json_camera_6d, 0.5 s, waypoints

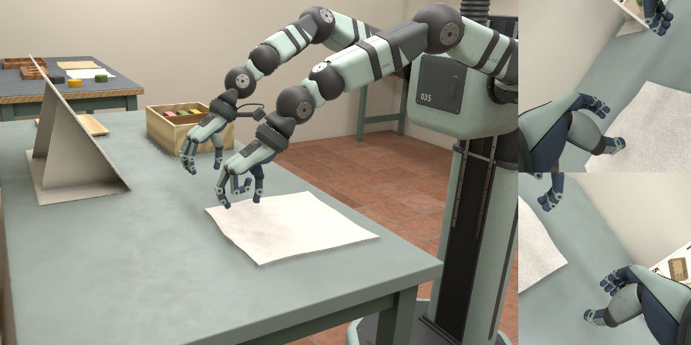R -120 -12 1080, -2 94 34, -84 17 -51, 45, tips 13 11 105, 17 68 105, 3 68 105, -11 68 102. L -33 50 920, -2 94 34, 94 -10 33, 46, tips 12 -10 105, 20 -69 105, 5 -68 105, -8 -34 55. Base. Camera 423, 2 -94 -34
{"right": {"position": [-0.120, -0.012, 1.080], "rotation": [0.537, 0.297, -0.789, -0.843, 0.165, -0.511], "gripper": 0.045, "thumb": [0.013, 0.011, 0.105], "index": [0.017, 0.068, 0.105], "middle": [0.003, 0.068, 0.105], "ring": [-0.011, 0.068, 0.102]}, "left": {"position": [-0.033, 0.050, 0.920], "rotation": [-0.346, -0.328, 0.879, 0.938, -0.100, 0.332], "gripper": 0.046, "thumb": [0.012, -0.010, 0.105], "index": [0.020, -0.069, 0.105], "middle": [0.005, -0.068, 0.105], "ring": [-0.008, -0.034, 0.055]}, "base": [0.000, 0.000, 0.000]}

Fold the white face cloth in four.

{"right": {"position": [-0.119, -0.012, 1.079], "rotation": [0.538, 0.292, -0.791, -0.843, 0.167, -0.511], "gripper": 0.045, "thumb": [0.013, 0.011, 0.105], "index": [0.018, 0.069, 0.105], "middle": [0.003, 0.068, 0.106], "ring": [-0.010, 0.069, 0.102]}, "left": {"position": [-0.033, 0.051, 0.919], "rotation": [-0.346, -0.328, 0.879, 0.938, -0.100, 0.332], "gripper": 0.045, "thumb": [0.013, -0.011, 0.105], "index": [0.020, -0.068, 0.105], "middle": [0.005, -0.068, 0.105], "ring": [-0.008, -0.034, 0.055]}, "base": [-0.002, 0.099, 0.001]}
